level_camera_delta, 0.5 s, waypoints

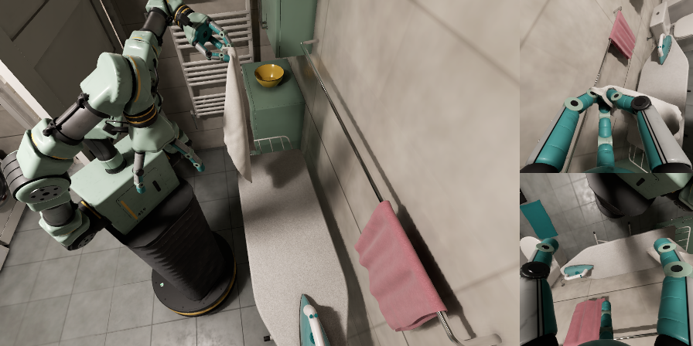R -246 493 400, 0 100 0, 58 0 81, 142, tips 0 -82 147, 71 41 147, -71 41 147. L -104 398 718, 74 42 -52, -65 26 -72, 0, tips 0 8 147, 6 -6 148, -5 -6 148. Camera 2005, -4 80 60, 100 4 0

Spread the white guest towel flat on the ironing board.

R499500500500500500500 L546522470502512523540t500471480i467521469m533522469
